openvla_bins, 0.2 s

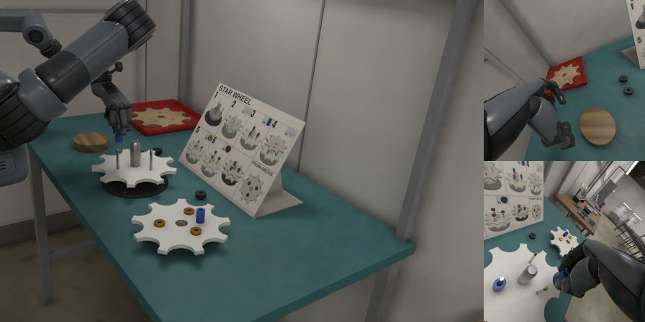R -346 -88 1319, -8 92 39, 73 32 -60, 12, tips 17 32 124, 25 61 124, 6 62 125, -14 43 56. L -557 -247 1575, 3 94 35, -53 31 -79, 21, tips 17 -20 108, 26 -72 109, 6 -44 74, -13 -40 66. Base. Camera 1539, 9 -91 -41

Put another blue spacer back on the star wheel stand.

122 134 138 128 128 128 1 128 128 128 128 128 128 128 128 128 128 128 128 128 128 128 128 128 128 56 128 128 128 128 128 128 128 128 128 128 128 128 128 128 128
